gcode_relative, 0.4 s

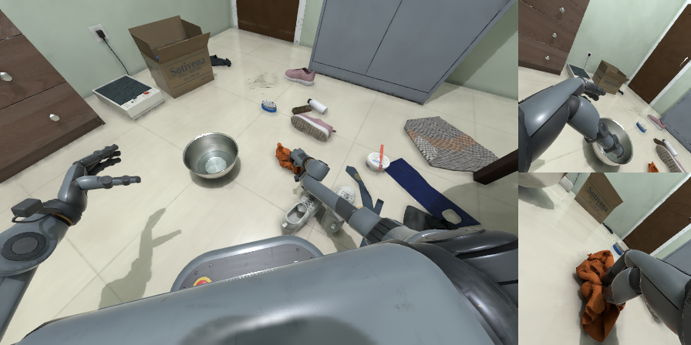R 629 -299 20, 37 -1 -93, 91 22 36, 0, tips 15 39 123, 24 50 125, 6 50 126, -13 47 121. L 448 274 389, 54 -76 -35, -83 -55 -9, 96, tips 17 13 122, 29 -106 123, 6 -107 125, -18 -107 121. Camera 119 -14 748, 55 -11 -83, -20 -98 0

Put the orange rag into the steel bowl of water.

T1 G91 G1 X23.3 Y19.4 Z-1.0 A0.0 B0.0 C0.1 S0.0
T2 G91 G1 X-0.2 Y0.5 Z0.0 A0.0 B0.0 C0.1 S96.0
